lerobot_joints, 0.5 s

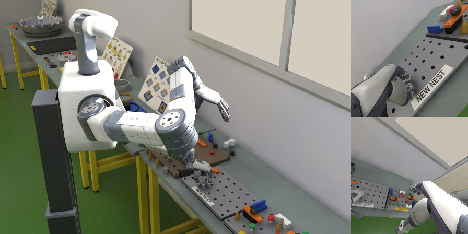R joints 108 50 -81 128 -103 93 -103, 461 -150 454, 0 0 -100, 100 0 0, 96, tips 15 -12 123, 21 106 124, 4 106 125, -13 107 122, -28 104 102. L joints 15 14 -49 98 -12 -75 59, 494 46 22, 4 0 -100, -99 -11 -4, 15, tips 15 -32 124, 23 -62 125, 7 -62 125, -10 -43 56, -22 -42 51. Torso joints 888. Base. Camera 133 -1459 1126, 14 88 -44, 99 -16 -1
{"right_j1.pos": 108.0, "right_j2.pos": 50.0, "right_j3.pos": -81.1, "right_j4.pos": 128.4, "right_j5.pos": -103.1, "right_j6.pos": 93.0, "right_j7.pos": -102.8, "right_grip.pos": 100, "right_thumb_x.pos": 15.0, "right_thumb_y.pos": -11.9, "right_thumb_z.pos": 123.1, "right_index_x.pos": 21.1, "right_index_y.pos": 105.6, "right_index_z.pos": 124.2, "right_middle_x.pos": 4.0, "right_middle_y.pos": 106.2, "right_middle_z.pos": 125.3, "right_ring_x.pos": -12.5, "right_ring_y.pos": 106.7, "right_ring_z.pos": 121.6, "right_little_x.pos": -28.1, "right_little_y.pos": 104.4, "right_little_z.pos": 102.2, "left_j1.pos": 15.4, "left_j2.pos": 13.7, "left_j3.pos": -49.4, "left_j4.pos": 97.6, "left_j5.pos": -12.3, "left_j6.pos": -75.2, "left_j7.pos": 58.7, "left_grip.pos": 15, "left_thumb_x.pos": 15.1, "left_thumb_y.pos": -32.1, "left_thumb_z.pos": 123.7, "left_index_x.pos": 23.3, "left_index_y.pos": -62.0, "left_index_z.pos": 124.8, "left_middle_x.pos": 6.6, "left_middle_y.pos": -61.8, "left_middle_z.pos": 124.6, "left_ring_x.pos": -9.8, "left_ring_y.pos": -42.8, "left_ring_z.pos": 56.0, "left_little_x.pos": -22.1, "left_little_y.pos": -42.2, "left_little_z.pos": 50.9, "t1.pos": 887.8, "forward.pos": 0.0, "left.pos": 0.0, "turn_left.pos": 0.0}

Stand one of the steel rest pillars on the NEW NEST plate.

{"right_j1.pos": 108.0, "right_j2.pos": 50.0, "right_j3.pos": -81.1, "right_j4.pos": 128.5, "right_j5.pos": -103.1, "right_j6.pos": 93.0, "right_j7.pos": -102.8, "right_grip.pos": 100, "right_thumb_x.pos": 14.9, "right_thumb_y.pos": -11.9, "right_thumb_z.pos": 123.1, "right_index_x.pos": 21.1, "right_index_y.pos": 105.6, "right_index_z.pos": 124.3, "right_middle_x.pos": 3.9, "right_middle_y.pos": 106.2, "right_middle_z.pos": 125.3, "right_ring_x.pos": -12.6, "right_ring_y.pos": 106.7, "right_ring_z.pos": 121.6, "right_little_x.pos": -28.1, "right_little_y.pos": 104.4, "right_little_z.pos": 102.2, "left_j1.pos": 15.4, "left_j2.pos": 13.7, "left_j3.pos": -49.4, "left_j4.pos": 97.6, "left_j5.pos": -12.3, "left_j6.pos": -75.3, "left_j7.pos": 58.8, "left_grip.pos": 26, "left_thumb_x.pos": 15.0, "left_thumb_y.pos": -26.0, "left_thumb_z.pos": 123.9, "left_index_x.pos": 23.7, "left_index_y.pos": -67.7, "left_index_z.pos": 124.6, "left_middle_x.pos": 6.4, "left_middle_y.pos": -67.6, "left_middle_z.pos": 124.7, "left_ring_x.pos": -10.0, "left_ring_y.pos": -42.6, "left_ring_z.pos": 55.9, "left_little_x.pos": -21.6, "left_little_y.pos": -41.8, "left_little_z.pos": 50.9, "t1.pos": 887.8, "forward.pos": 0.0, "left.pos": -0.1, "turn_left.pos": 0.0}
